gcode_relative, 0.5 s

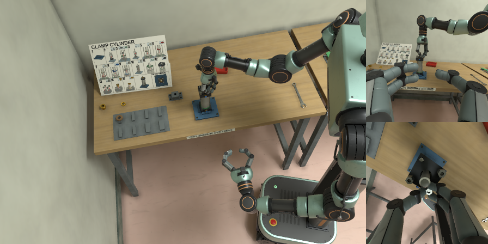R 592 -237 1039, 0 0 -100, -55 -83 0, 1, tips 0 -9 145, 12 8 146, -12 9 147. L 422 94 1080, 37 -92 11, -93 -37 0, 29, tips 0 24 129, 12 -23 131, -12 -23 131. Base. Camera 395 754 2317, 19 -52 -84, -97 -21 -9

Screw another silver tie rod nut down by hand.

T1 G91 G1 X1.0 Y-1.6 Z0.7 A0.0 B0.1 C-35.5 S0.0
T1 M100 (thumb) 0.0 -2.5 1.1
T1 M100 (index) 0.0 1.4 0.5
T1 M100 (middle) 0.0 1.4 0.3
T2 G91 G1 X0.0 Y0.0 Z0.0 A0.0 B0.0 C0.0 S29.0
